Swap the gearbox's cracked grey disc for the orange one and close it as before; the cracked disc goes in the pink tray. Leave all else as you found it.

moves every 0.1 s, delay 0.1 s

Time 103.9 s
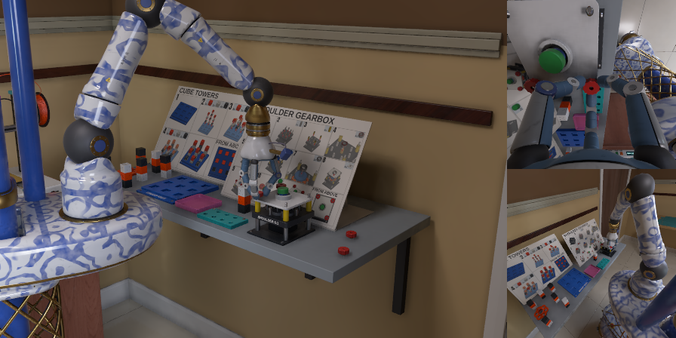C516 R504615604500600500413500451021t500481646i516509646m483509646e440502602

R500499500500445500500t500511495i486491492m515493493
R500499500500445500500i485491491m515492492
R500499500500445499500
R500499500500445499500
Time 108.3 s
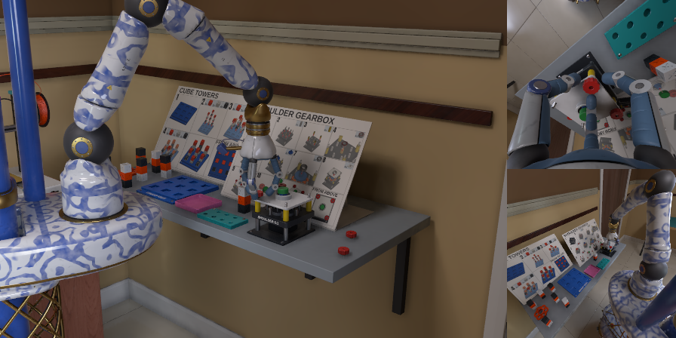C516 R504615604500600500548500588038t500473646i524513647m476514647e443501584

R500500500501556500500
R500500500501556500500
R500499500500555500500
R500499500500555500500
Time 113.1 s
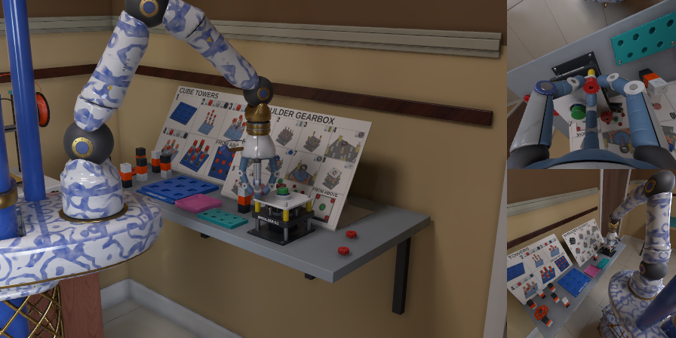C516 R504615604500600500484500599021t500481645i517508646m485509646e444501581

R500499500500444500500
R500499499500444500500
R500499499500444500500
R500499500500444500500
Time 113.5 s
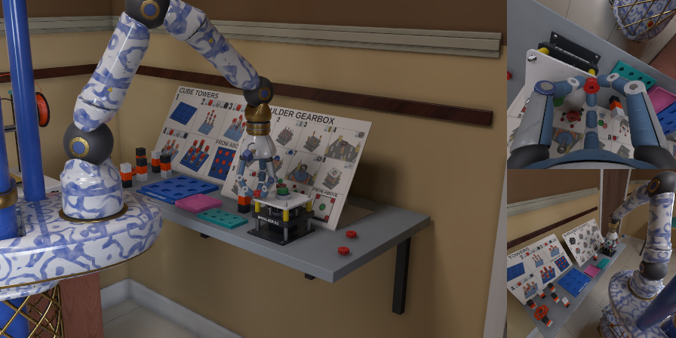C516 R504615605500600500417500555021t500481645i517508646m485509646e445502577

R500499500499445500500
R500499500499445500500
R500499500500448500500e505505480
R500497499501467500500t501510496m513492493
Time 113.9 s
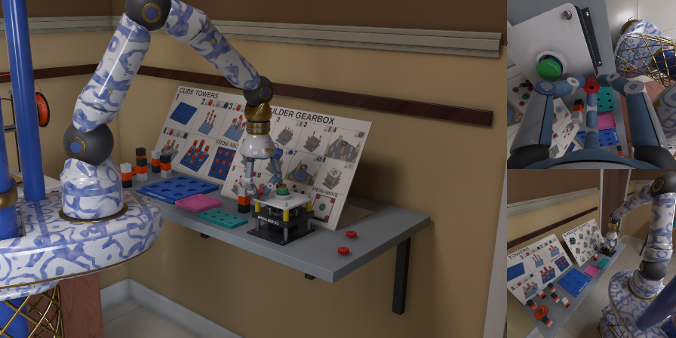C516 R504614605500600499403500476021t500481645i517508646m485509645e447503571

R501495499e500502488
R500492500e499500492
R500491500500500500500t501509497i488492494m511494495e498499494
R500493500t501507497i490494495m508496496e498500496
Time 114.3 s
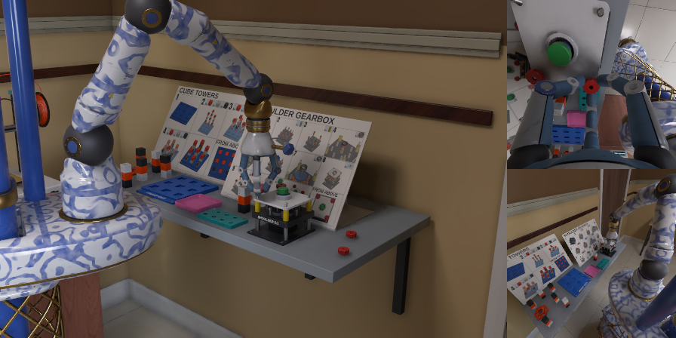C516 R504612604500600500409500458021t500480646i517507646m485509645e446503568

R500496501t501507497e499501496
R500498500t501508496
Rt501508496m508495496
hold
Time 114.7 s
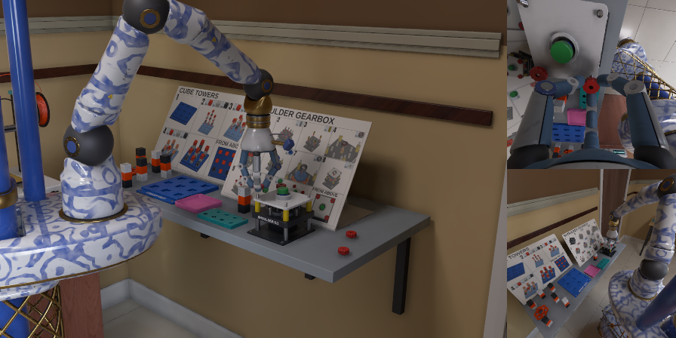C516 R504610605500600500409500458021t500480646i517508646m485509646e446504567

hold
R505495494500513500500
R512490487500528500500
R519490479500541500500t501508497i489493495
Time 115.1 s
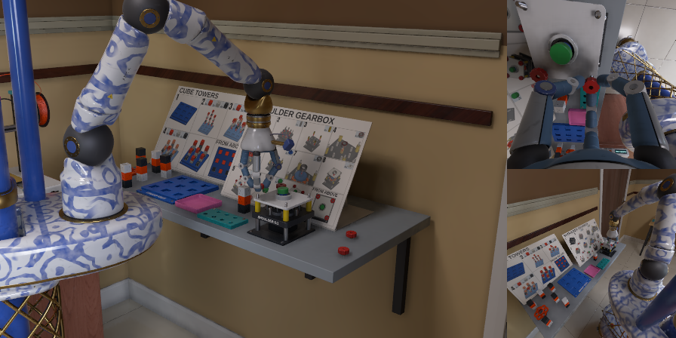C516 R505609603500600500405500470021t500480646i517508646m484508646e445503567

R524493473500549500500t501509496i488492493m511494494
R526496470500552500500t501511495i486491492m512493493
R527499470500553500500t501511495m513493493
R527502470500554500500t501512495
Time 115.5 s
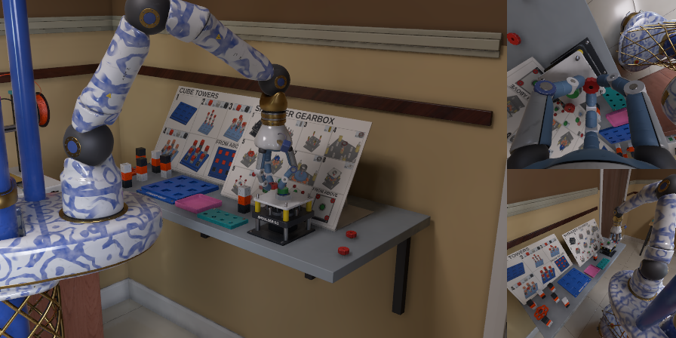C516 R516606592500600501409499541021t500480646i517508645m485508645e449505567

R526505470499553499500t501511495
R526507471499553499500
R526509471499553500500
R525513472500553500500
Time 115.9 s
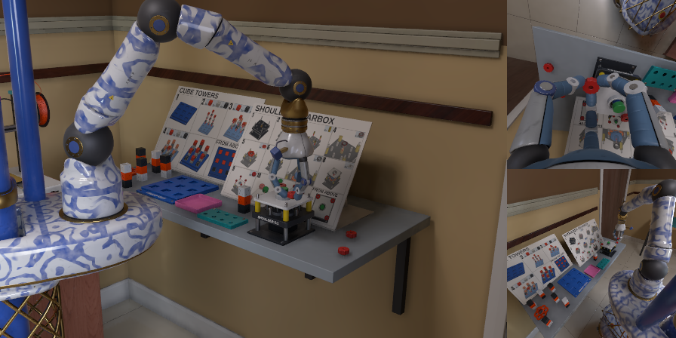C516 R527609579500600500466499594021t500480646i517508645m485508645e457510567

R524517473500553499500
R522521474499553499500
R521525477499553499500t501511495i486491492m512493494
R518529481499554499500t501512495
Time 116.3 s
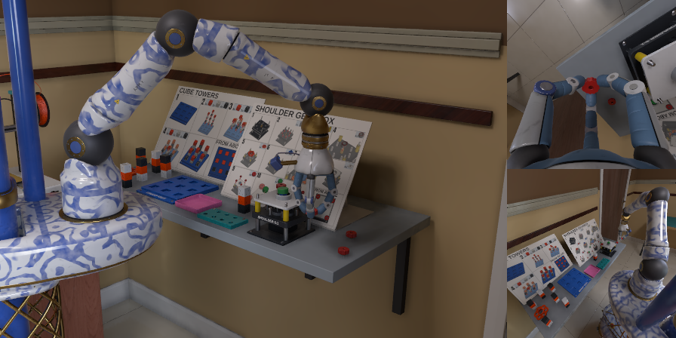C516 R538617568499600500543500590021t500480646i517508645m485508645e466519567

R514532484500553499500t501512495
R510534489500550499500t501512495
R506534493500546499500t501511495
R502527498500531499500t501511495
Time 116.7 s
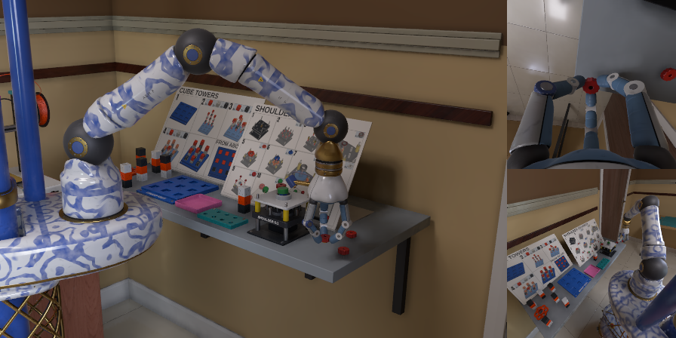C516 R543631562499600500593500536021t500481646i517508645m484508645e474528570

R500518500500515499500t501511495i485491492
R500510500500505500500t501511495
R500506500t501507497i491494495m507496496
R500503500t500502499i497498499m503499499
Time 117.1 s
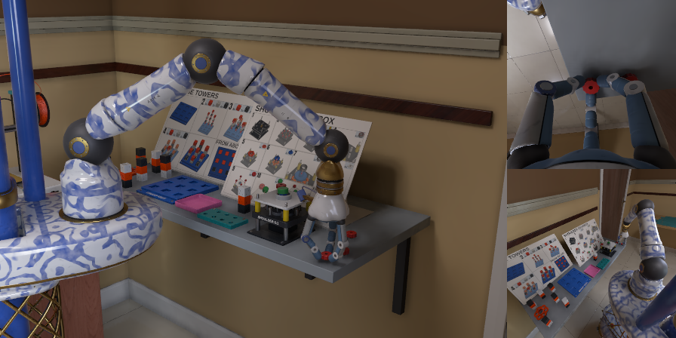C516 R544638561499600500599501514021t500481646i516508645m484508646e477531570

R500501500499500499500t500499500i501500500m500501500
Rt500499500i501500500m499501500
R499500500500500500500t500498500i502501500m499501500
Rt500498500m498501500
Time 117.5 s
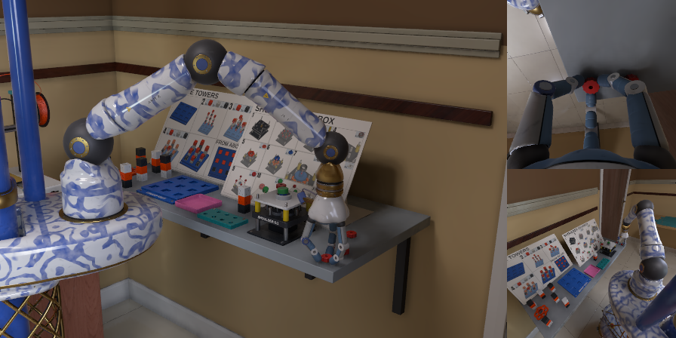C516 R544639561500600500599500514024t500479646i518509646m483509646e476530571

Rt500494500i505503500m495503500
Ri505504500m494504500
hold
R500498500m497502501
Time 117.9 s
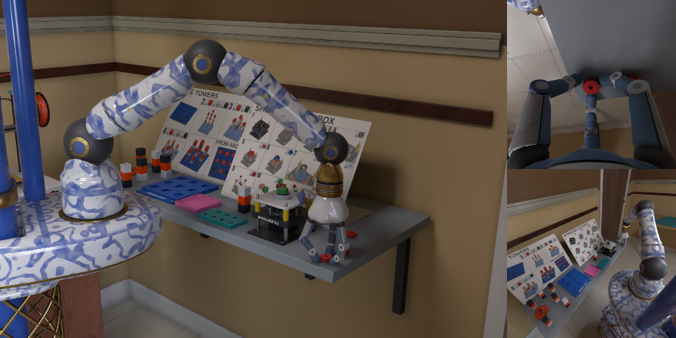C516 R544639561500600500599500514035t500473646i522512646m478512646e477530570

R500490500500502500500i501501501
R500480501500507500500t500499501
R498468504500523500500
R496459509500540500500
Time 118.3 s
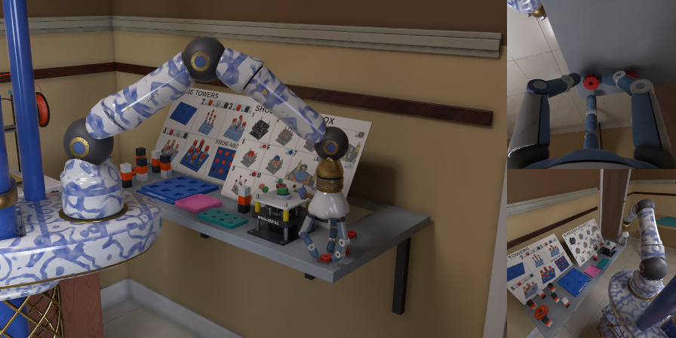C516 R544633562500600500600500506039t500472646i524513647m476514647e474526572

R493457517500550500500
R491460525500552500500
R488466532501553500500
R486470537501553500500
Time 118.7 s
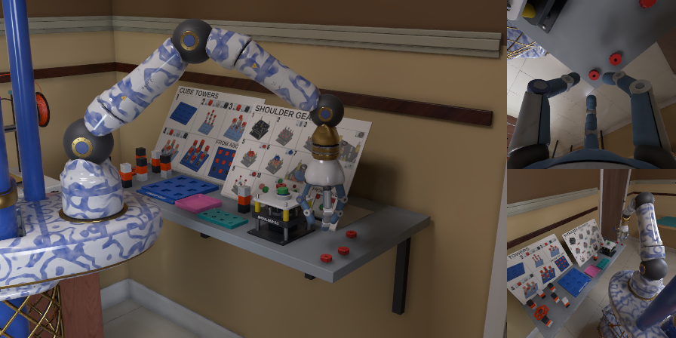C516 R540615570501600500578499438039t500472647i524513647m476514647e466517583

R484476541500553501500
R483481543500553501500
R483485545500554501500
R483489545501553500500
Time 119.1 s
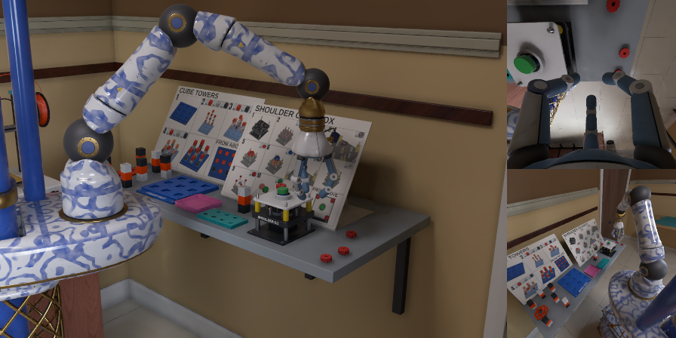C516 R533606587501600500510500401039t500472647i524513647m476513647e457511596

R483494546501553500500
R482498546500554501500
R482503546500553501500
R483508544500553500500e487501524
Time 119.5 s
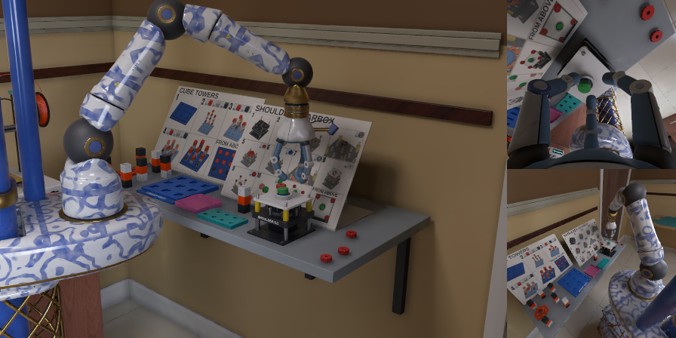C516 R525604607500600500436500423039t500472647i524513647m476513647e449509607

R486516537500549500500
R489523527501542500500t500503500i498499500m502499500
R494523515501525501500t500505498i495497498m505497498e500512523
R498517504t500503500i498499500m502499500e502511519
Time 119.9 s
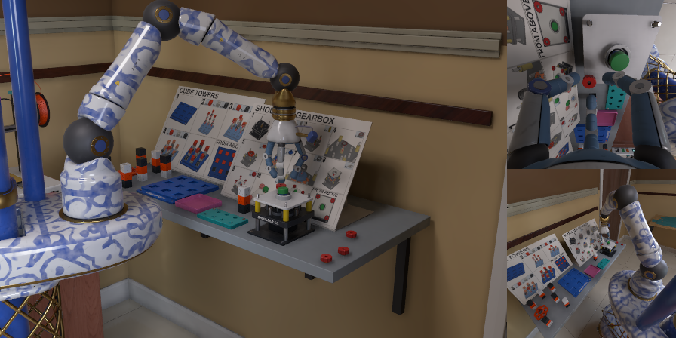C516 R519611621500600500402500478037t500473647i523513647m477513647e447512617

R500511501500501500500t500505500i496498500m504498500
R501506499i497499501m503499501
Rt500505500i496498500m504498500
R500501500t500505500i495498500m505497500
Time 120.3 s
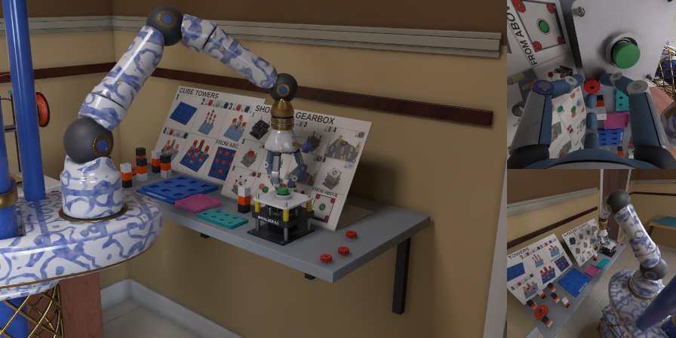C516 R519615621500600500402500481028t500478647i519511647m481511647e448514619

Rt500502499i497498499m503498499
Rt500505497i492495496m508495496
R500500500500496500500t500508496i488493494m512493494
R500499500500477500500
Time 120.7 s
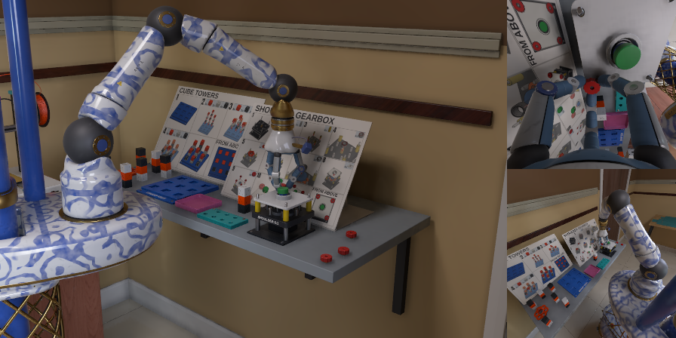C516 R519616621500600500402500480022t500481646i517510646m483509646e448514619

R500499500500457500500
R500499500500447500500t500509496i488493494m512494494
R500499500500445500500t500510496i487492493m514493493
R500499500500445500500t500511495i486491492m515493492
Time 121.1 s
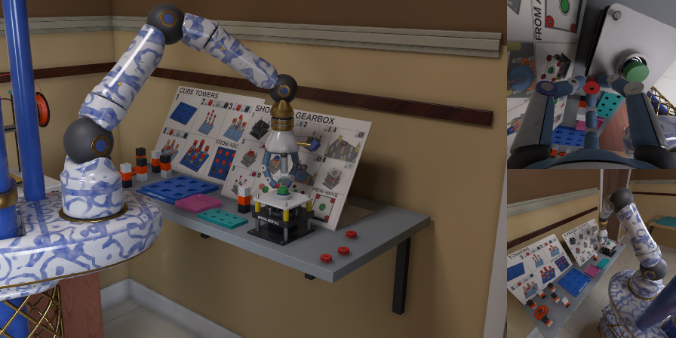C516 R519616621500600500432500427021t500482646i516510646m483509646e449512614

R500499499500445500500
R500499499500445500500
R500499499500445500500
R500499499500446500500
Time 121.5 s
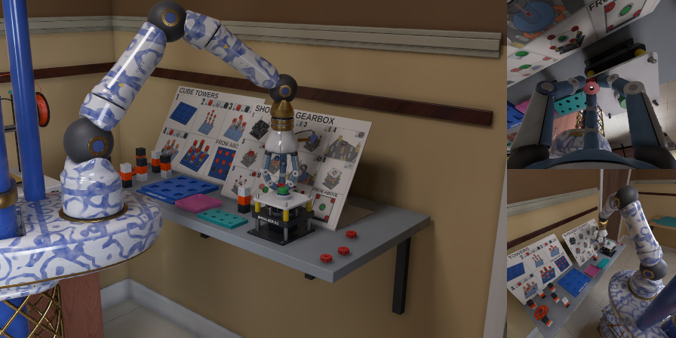C516 R519616621500600499507499400021t500482646i516509646m484509646e451511608

R500499499501446500500
R501499499500445500500
R501499499500445500500
R500499500500445500500
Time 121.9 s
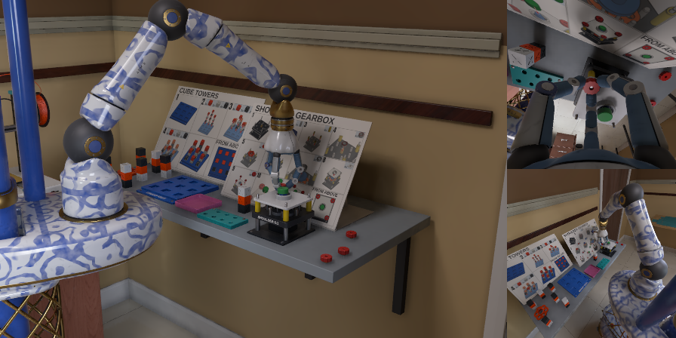C516 R519616621500600500578500437021t500482646i516509646m484509646e452510603

R500499500500445500500
R501499500500445500500
R501499499500445500500
R501499499500445500500
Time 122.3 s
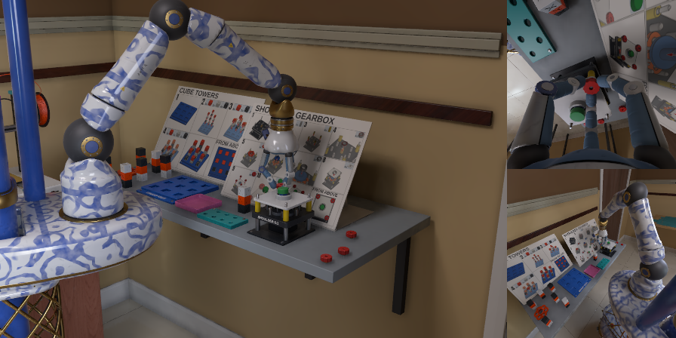C516 R519616621500600500599500513021t500481646i516508646m484509646e454509598

R501499500499445500500
R501499500499445500500
R500499500500445500500
R500499499500445501500
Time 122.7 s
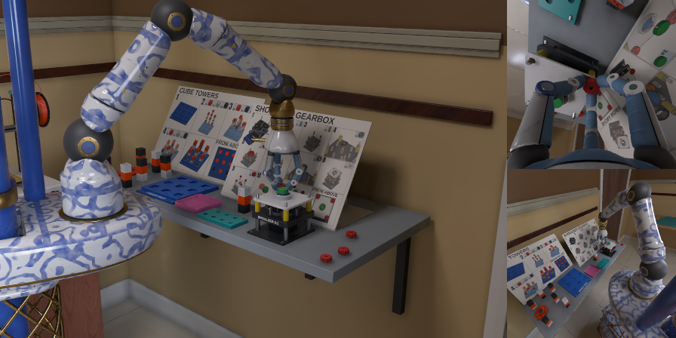C516 R519616622500600500558500582021t500482646i517508646m484509646e456509593

R501499499500445500500
R501499500500445500500
R500499500500445500500
R500499500499445500500
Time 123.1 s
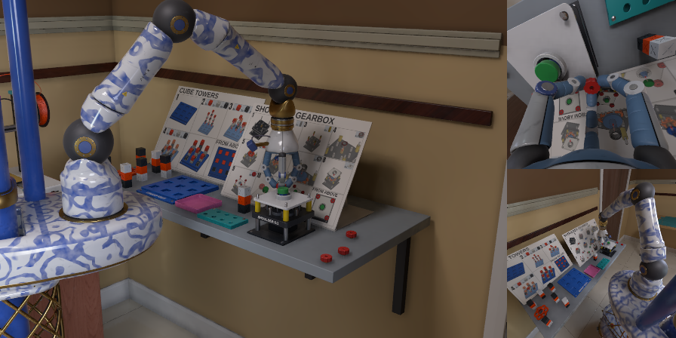C516 R519615622500600500480500598021t500482646i517509646m485509646e458510587

R500499500500445500500i484492492m513491493
R500499500500445500500
R500499499500446500500
R500500500500445500500
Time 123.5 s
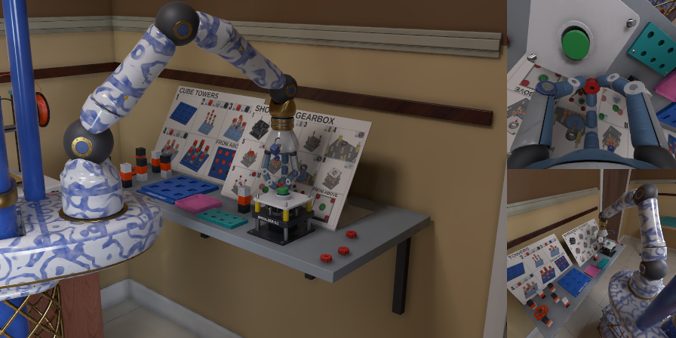C516 R519615622500600500415500552021t500482646i516509646m484509646e460512582

R500500500500445500500
R500499500500445500500
R500500500500448500500t500508496i489493494m511494494
R500500500500462500500t500503499i496498498m504498498
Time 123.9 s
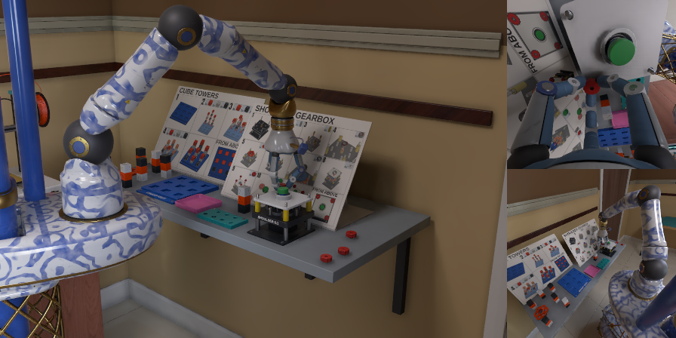C516 R519615622500600500403500474021t500482646i516509646m483509646e463514576

Rt500499500i501500500m500501500
R500500500500515500500t500499500i501501500m499501500
R500500500500541500500t500498500i502501500m499501500
R500500500500553500500t500498500i502501500m498501500
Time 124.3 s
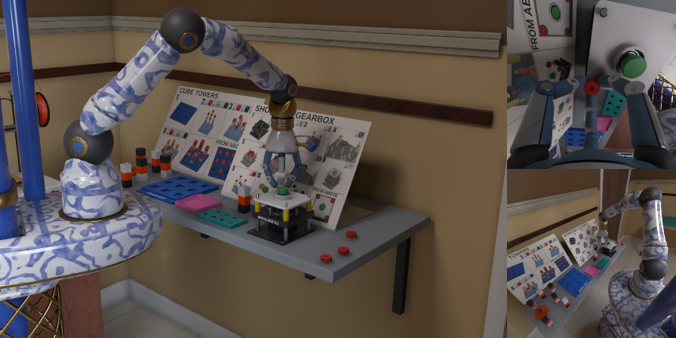C516 R519615622500600500405500469024t500480646i517510646m482510646e462513577

R500499500500556500500t500494500i505503500m495502500
R500499500500556500500i505503500m495503500
R500499500500555500500
R500499500500556500500t500498500
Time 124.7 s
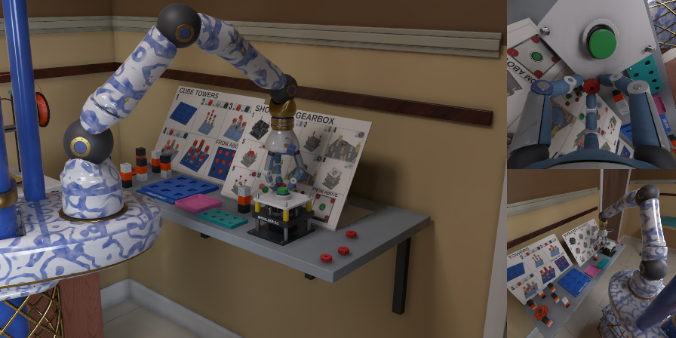C516 R519615622500600500413500549034t500475646i522513646m478512646e460511583

R500500500500556500500
R500500500500556500500
R500499500500555500500
R500499500500555500500
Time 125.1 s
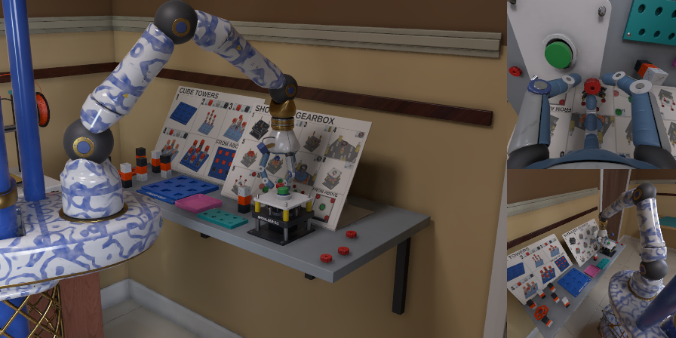C516 R519615621500600500478500597037t500474646i523514646m476513647e457510589

R500500500500556500500
R500500500500556500500
R500500500500556500500
R500500500500555500500
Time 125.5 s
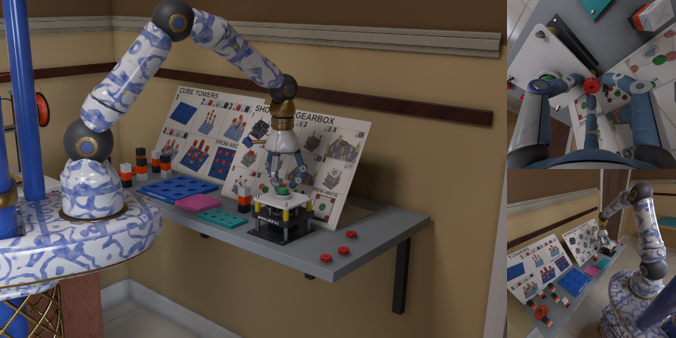C516 R519615621500600500557500582038t500474646i523514646m476514647e456509594

R500500500500555500500
R500499500500555500500
R500499500500556500500
R500500499500555500500
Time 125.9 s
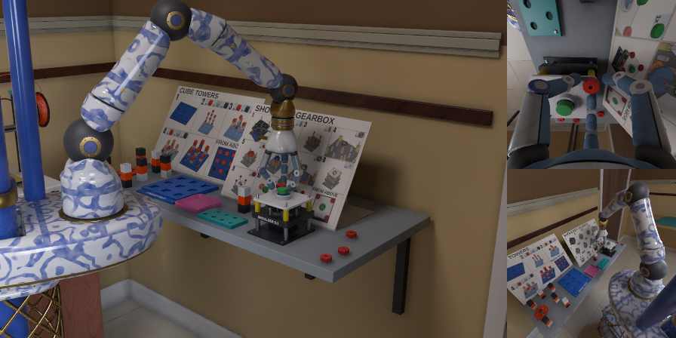C516 R519615621500600500599500514038t500474646i523514646m476514647e454509599

R500500499500555500500
R500500500500555499500
R499500500500555499500
R499500500500556500500
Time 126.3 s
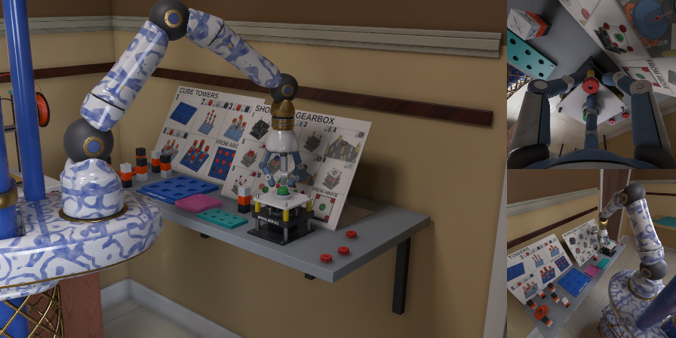C516 R519615621500600500577500437038t500474646i523514646m476514647e452510604

R500500500500556500500
R500500501500556500500
R500500500500556500500
R500499500500555500500
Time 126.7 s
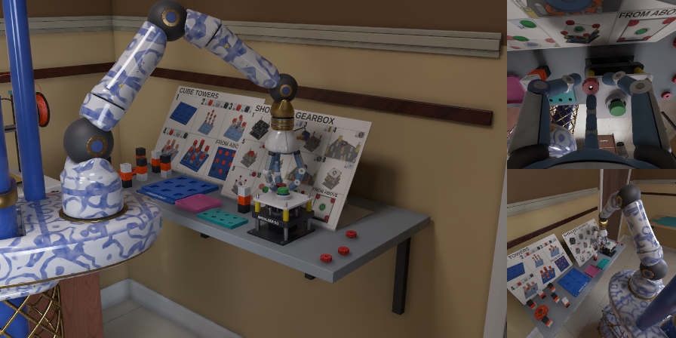C516 R519615621500600500505500400038t500474646i523514646m476514647e450511610

R500499500500556500500t500501500i498499500m502499500
R500500500500556500500i498498499m503498499
R500500500500556500500t500505498i493496497m508496497
R500500500500555500500t500503500i497498500m503498500
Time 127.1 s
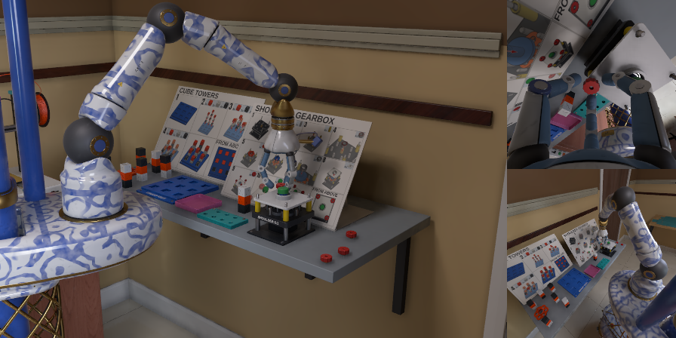C516 R519615621500600500430500429034t500474646i522513646m478512646e448513616

R499500500500551500500t500508501i498499501m503499501
R500500500500532500500t500501502i499500502m501499502
R500500500500512500500t500503501i498499501m503498501
Rt500499500i497498500m504498500
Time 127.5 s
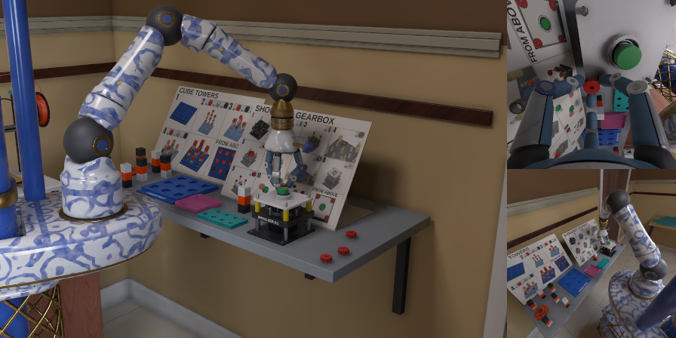C516 R519615621500600500402500481026t500480647i519511646m482511647e447514620

Rt500502499i499499499m502499499
R500500499499496500500t500506498i494496497m507496497
R500500499499477500500t500508497i491495496m509495495
R500500500500457500500t500509496i490494495m511494494
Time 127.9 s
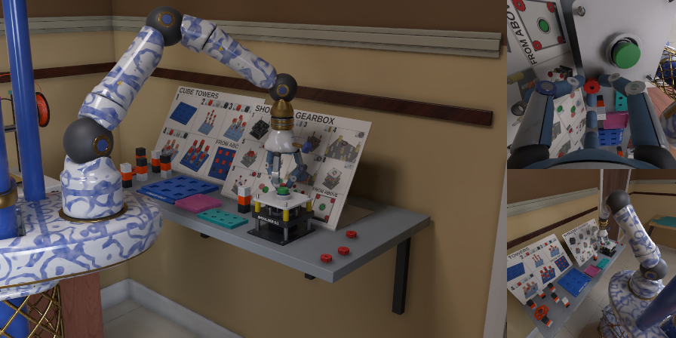C516 R519615621500600500403500475022t500481646i517510646m483509647e448514619

R500499499500447500500t500509496i490493495m513494494
R500499500500445500500t500510496i489492494m514494493
R500499500500445500500t500511495i488492493m516493492
R500499499500446500500t500512494i487491492m516493491
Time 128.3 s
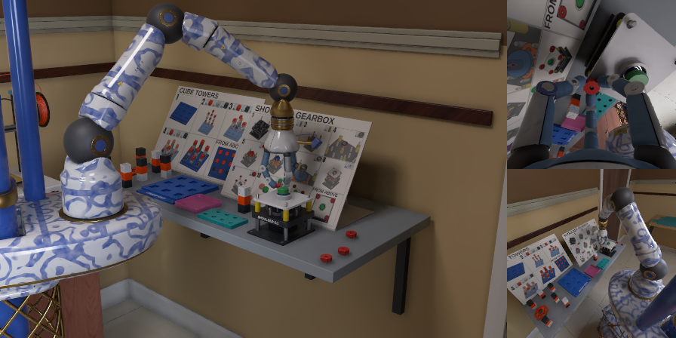C516 R519615621500600500449499414021t500482646i516510646m483509646e449512613

R500499499500446500500
R500499499500445500500i487491493
R501499499500445500500
R501499499500445500500
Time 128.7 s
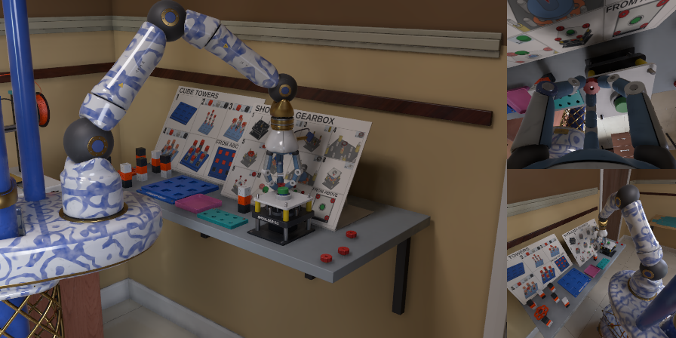C516 R519615621500600500527500404020t500482646i516509645m484508646e451510607

R501499500500445500500
R501499500500445500500
R501499500500445500500
R501499499500446500500
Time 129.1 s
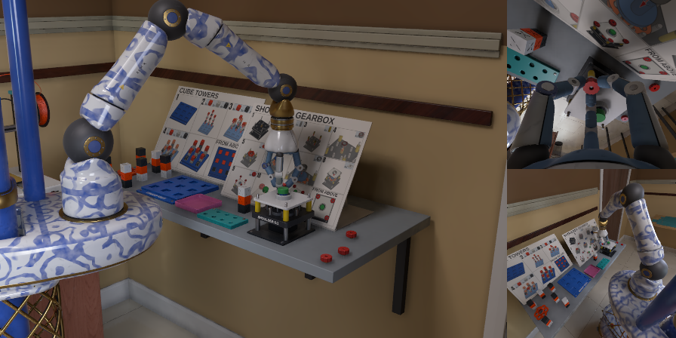C516 R519615621500600500589500455020t500482646i516509645m484508646e453509602

R501499499500446500500
R501499500500445500500m516494492
R501499500500445500500
R501499500500445500500
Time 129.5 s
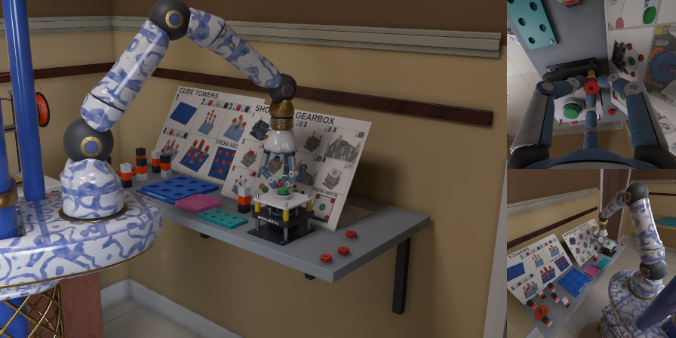C516 R519615621500600500594500533020t500482646i516509645m484508646e454509597

R500499500499445500500
R500499500499445500500
R501499500500445500500
R501499500500445501500
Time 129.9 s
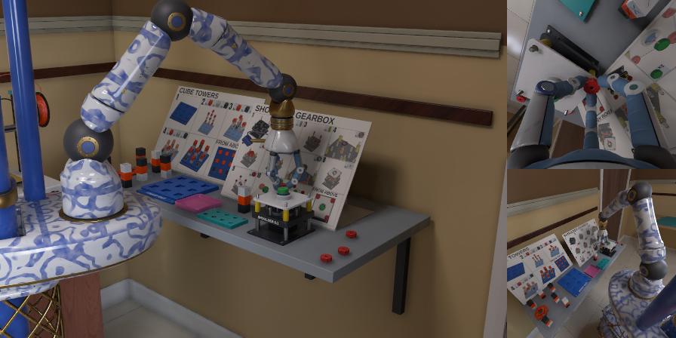C516 R519615621500600500540500592020t500482646i516509646m484509646e456509592

R500499500500445500500
R500499500500445500500
R500499500500446500500
R500500500500445500500
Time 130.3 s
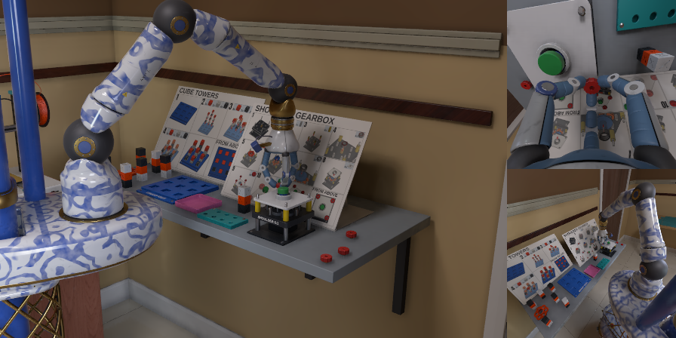C516 R519615622500600500461500592020t500482646i516509646m484509646e458510587

R500499500500445500500
R500499500499446500500e506505484
R500500499500445500500
R500500499500445500500
